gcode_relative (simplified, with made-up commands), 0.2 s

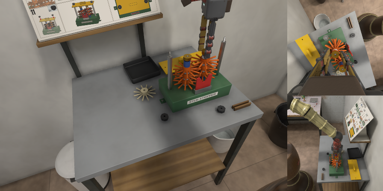R 620 -48 198, 0 0 -100, -95 31 0, 38. Base. Camera 125 263 545, 70 -9 -71, -24 -97 -11

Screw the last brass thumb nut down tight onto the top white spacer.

G91 G1 X-0.2 Y0.3 Z0.1 A0.2 B-0.1 C25.2 S38.1
